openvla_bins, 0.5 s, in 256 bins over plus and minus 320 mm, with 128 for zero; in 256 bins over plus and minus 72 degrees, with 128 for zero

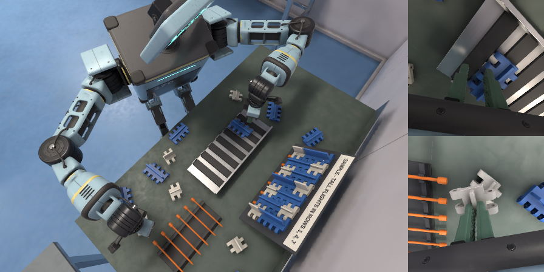R -221 324 815, 0 43 90, -94 -31 15, 5. L 206 -83 1000, 0 44 90, -26 87 -42, 24. Base. Camera 962, -1 -43 -90

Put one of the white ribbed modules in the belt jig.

174 97 139 128 108 87 0 147 121 136 128 101 72 56 128 128 128
